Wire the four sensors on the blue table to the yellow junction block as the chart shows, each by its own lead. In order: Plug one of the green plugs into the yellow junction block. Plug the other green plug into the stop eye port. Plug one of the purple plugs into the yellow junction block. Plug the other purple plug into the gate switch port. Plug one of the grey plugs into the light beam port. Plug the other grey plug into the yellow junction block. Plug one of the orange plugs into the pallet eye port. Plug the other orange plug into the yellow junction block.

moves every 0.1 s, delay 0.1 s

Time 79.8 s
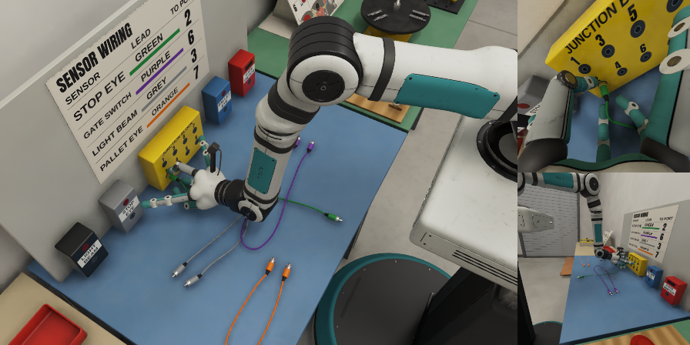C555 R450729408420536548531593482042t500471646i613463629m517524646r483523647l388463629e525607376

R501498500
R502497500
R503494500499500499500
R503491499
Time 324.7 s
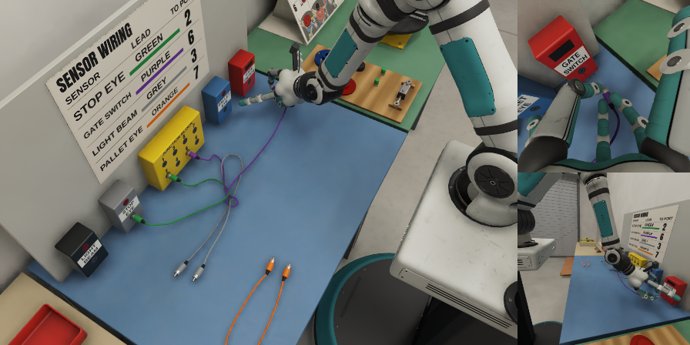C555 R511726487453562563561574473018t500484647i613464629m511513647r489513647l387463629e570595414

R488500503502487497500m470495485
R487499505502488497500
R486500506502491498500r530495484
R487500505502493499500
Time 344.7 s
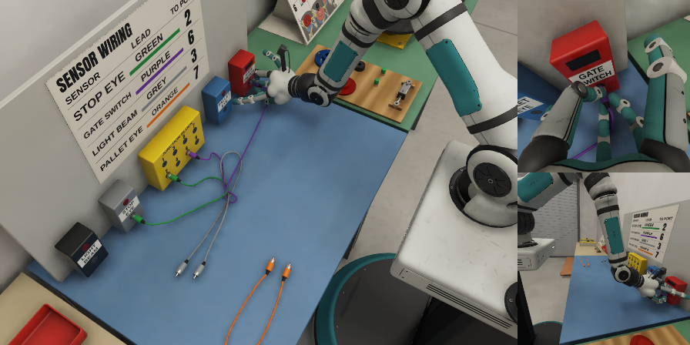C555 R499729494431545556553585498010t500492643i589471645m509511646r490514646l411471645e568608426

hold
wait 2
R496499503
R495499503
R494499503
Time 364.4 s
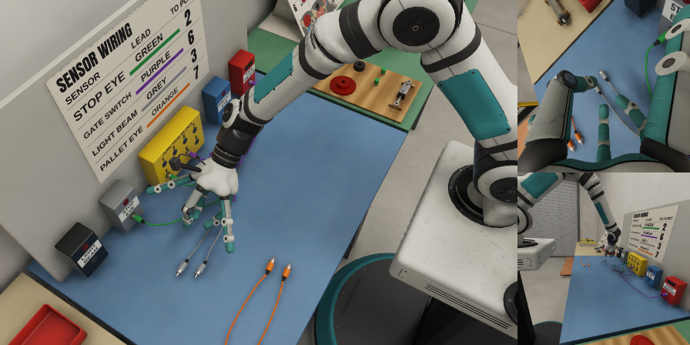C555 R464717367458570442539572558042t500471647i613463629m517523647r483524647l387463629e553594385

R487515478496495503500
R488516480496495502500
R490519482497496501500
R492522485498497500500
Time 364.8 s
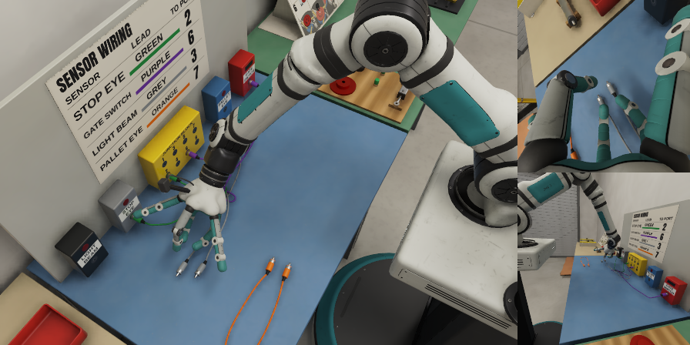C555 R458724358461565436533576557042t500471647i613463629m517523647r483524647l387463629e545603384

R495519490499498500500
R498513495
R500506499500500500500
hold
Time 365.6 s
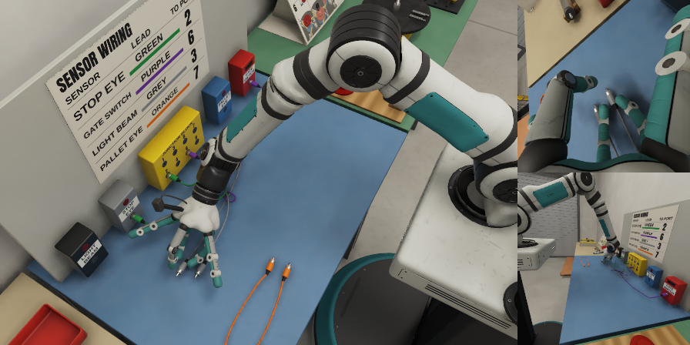C555 R457731355462565434532576557042t500471647i613463629m517523647r483524647l387463629e541608384

R501505498500501500500
R501506499
R501506500t500502500m499499500r501498500
R501504500t500502499i499500501m499498499r501498499
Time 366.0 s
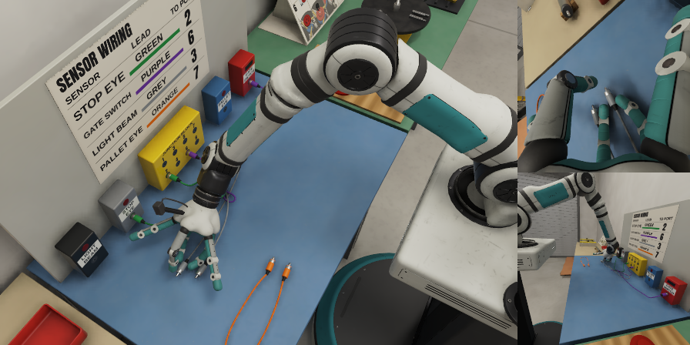C555 R457734354462565435533576557042t500471647i613463629m517523647r483523647l387463629e540610383

R502502500t500506498i497501502m497495498r503495498l502501502
R502501500t500502500i499500500m499498500r501498500l500500499
R501502500t500503501i501500499m498498501r502497501l500500499
R501501501t500502501m498498501l499500499
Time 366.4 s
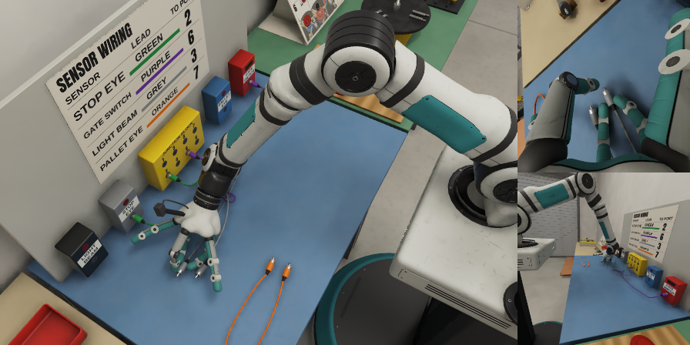C555 R457735354462565435533576556033t500475646i611464630m515519646r485519646l389464630e539611383

R501501501t500504501m498498501r503498501
R501501500t500505500m497497500r504497500l499500500
Rt500501500m499500500r502500500
R501500499t500505498i497501502m496497498r504497498l502501502
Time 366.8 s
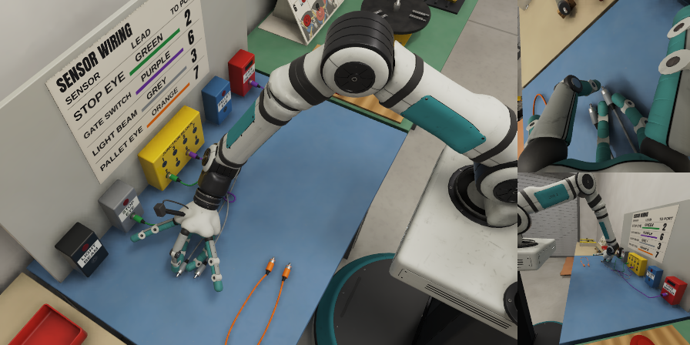C555 R457735354462565435533576557026t500479647i613463629m514516646r487516647l387463629e539611384

R501500500t500508495i494502505m494494496r506494496l505501504
Rt500513493i494502505m491491494r508491494l507502506
Rt500510495i494502505r508492495l506502505
R501499500t500505498i494502505l506502505
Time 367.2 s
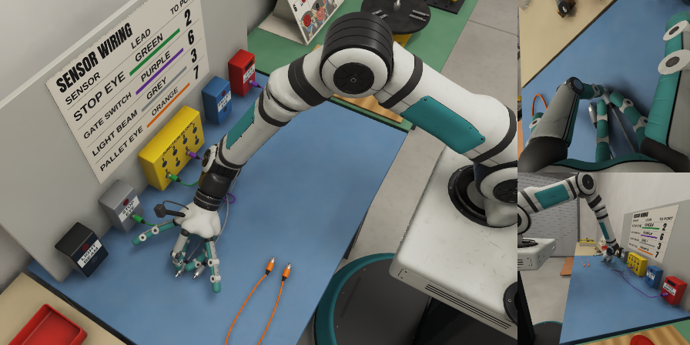C555 R457736354462565435533576556010t500492640i606466634m512509644r487509644l394465635e539611384

Ri494502505m493497497l506502505
Ri494502504m492497497r508497497l506502504
Rt500501500i494502504l506502504
Ri494502504l506502504
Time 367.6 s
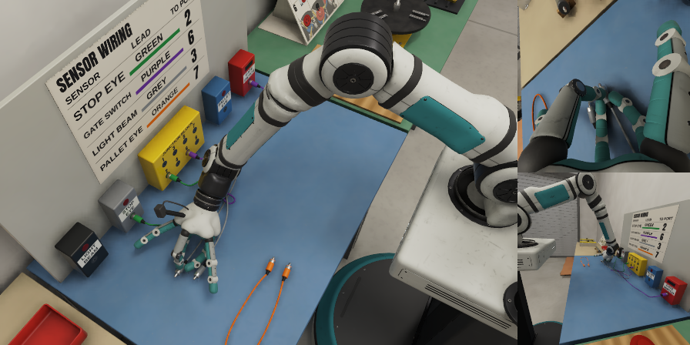C555 R457736354462565435533576556009t500492640i599468640m512508644r488508644l401468640e539611384

Ri493502504l506502504
Rt500501500i493502504m492497497r509497497l506502503
Ri494502503l503501502
Ri495502503l502501501
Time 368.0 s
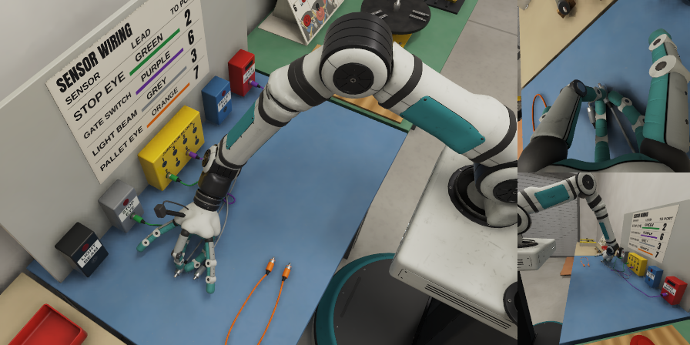C555 R457736354462565435533576556008t500493640i593470643m512507644r488507644l407470643e539611384

Rt500501500m491497497r509497496l503501501
Rl502500501
Rm491498497r509498497l502500501
Rt500499500r508498497l502501501
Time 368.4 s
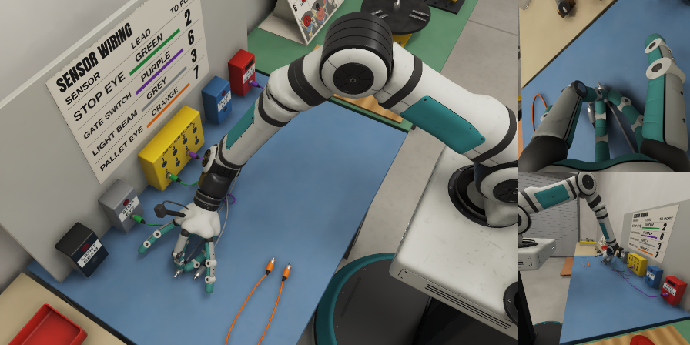C555 R457736354462565435533576556007t500494640i589471645m512507644r488507644l408470644e539611384

Rt500490506i519494488m499506503r501505503l483495489
Rm499507503r501506503
Ri516494489m499507503r501507503l484495489
Ri507497494m496505501r504505501l493498494
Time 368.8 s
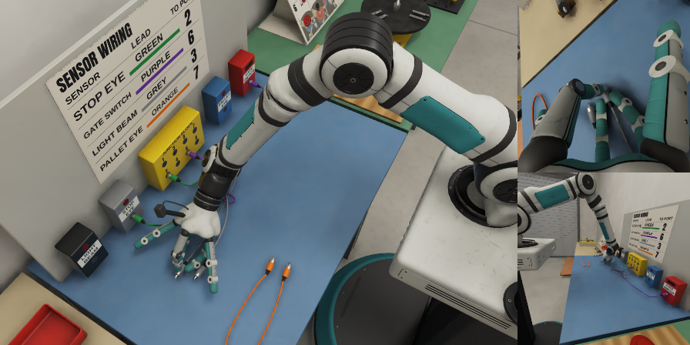C555 R457736354462565435533576556019t500485646i607465634m513513647r487512648l392465634e539611384

Ri505498495m495504501r505504500l496499496
Ri505499495m495504500r506504499
Rm494503500r507503499l498499498
Rm494503499r507503499l497499497
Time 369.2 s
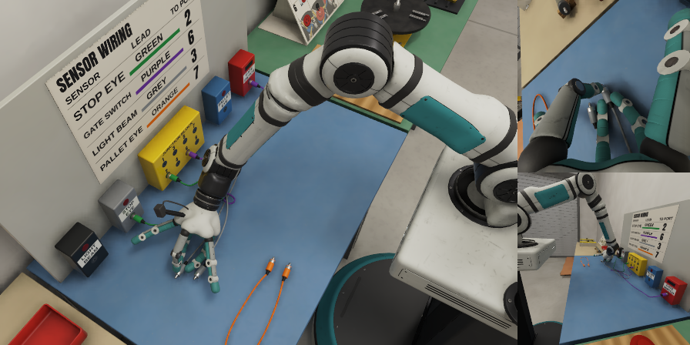C555 R457735354462565435533576556020t500484646i612464630m512514648r487514648l393466635e539611384

Rm493502499r508503499
hold
Rm492502498r509502498
hold
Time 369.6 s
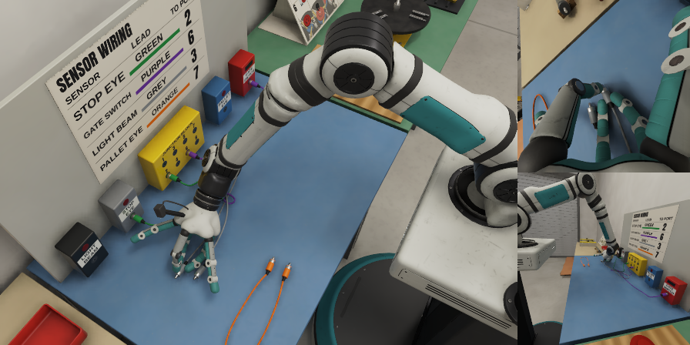C555 R457735354462565435533576556020t500484646i613464629m512514648r487514648l394466635e539611384

Rm491502498r510502498
Rm491501498
Rm490501498r511502498
hold
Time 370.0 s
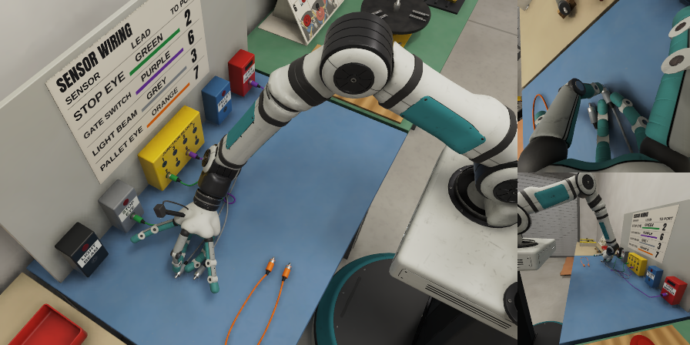C555 R457736354462565435533576556019t500484646i613464629m512514647r488514648l394466635e539611384

Rm489501497r512501497
R502499501
R501496500m488501497r513501497
R500493498m488500497r513501496
R498491495m487499496r513500496
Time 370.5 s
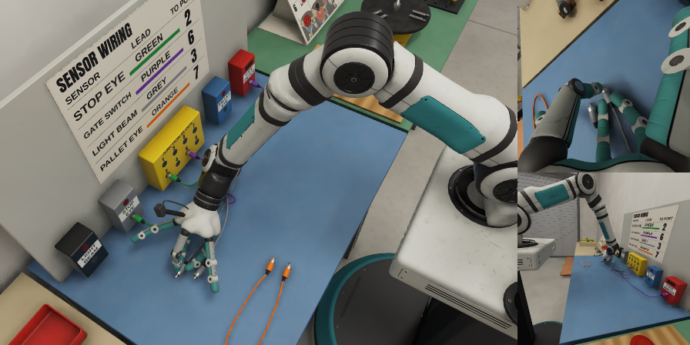C555 R457734354462565435533576556021t500484646i613464629m512516648r488515648l394466635e539610383

R496490491r514498495
R493491485m486497495
R490493480m485497494r514497494
R487495479m485496494
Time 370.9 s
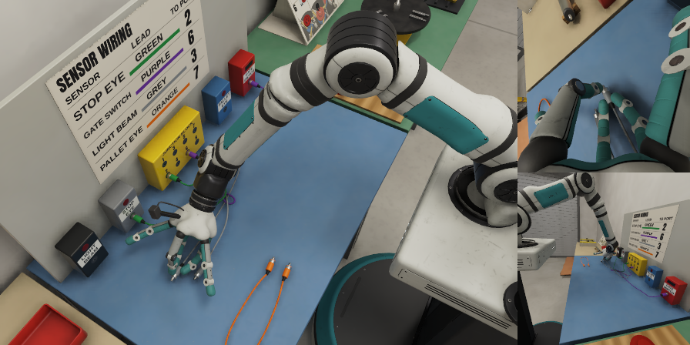C555 R453731348462565435533576556021t500484646i613464629m512516648r489516648l394466635e539609380

R487497479m485496493r515496493
R488498481m484496493
R489498481m484495493r515496493
R489497482r516496493
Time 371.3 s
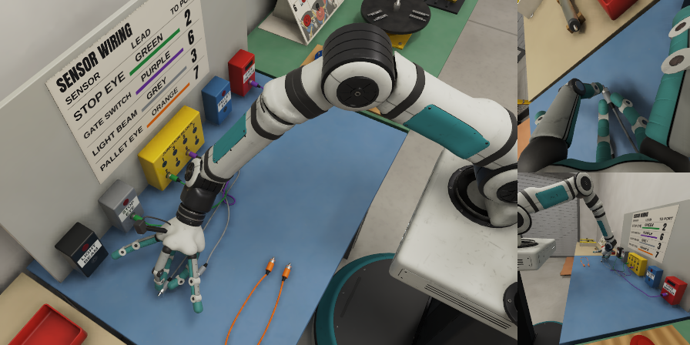C555 R448731340462565435533576556020t500484646i613464629m512515648r489515647l394466635e537612375

R489497481m483495493r516496493
R488498481r516496493
R489499480m483495492r517495493
R489499480m482495492
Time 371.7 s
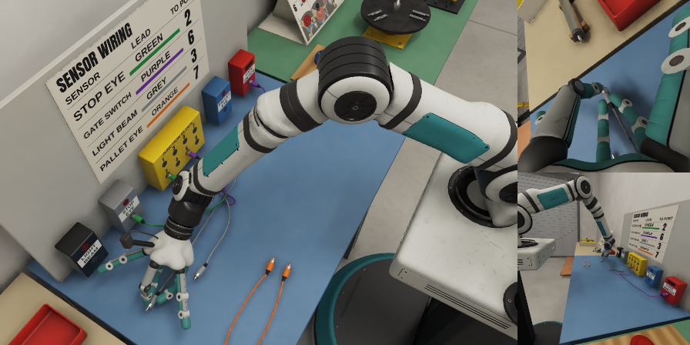C555 R442731331462565435533576557019t500484646i613464629m511514647r488514647l394466635e535614370

R488498481
R489499484r518496492
R492499486m482495492
R494498490m481495492r519496492
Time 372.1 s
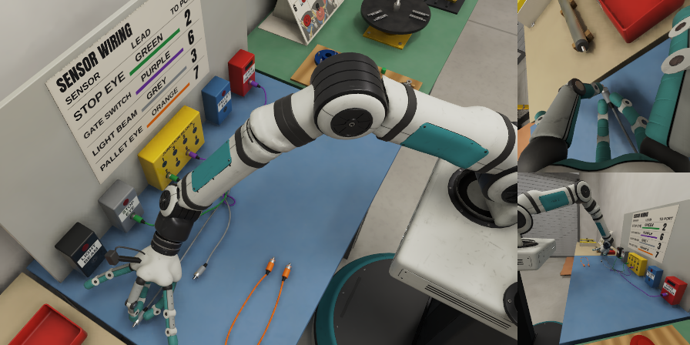C555 R437731323462565435533576557018t500484646i613464629m511513647r488513647l394466635e534617366

R497498494m481495491
Rr519496491
Rm480495491r520495491
hold
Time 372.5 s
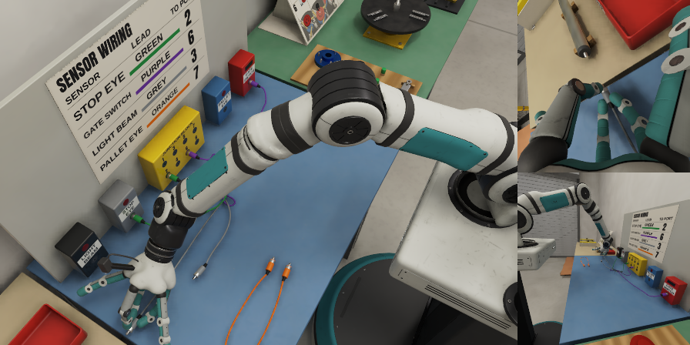C555 R436730322462565435533576556018t500484646i613464629m511513647r489513647l394466635e533618366

hold
R501498501501502500500r521496491
R502498502502503500500m479495490
R502496504503506499500
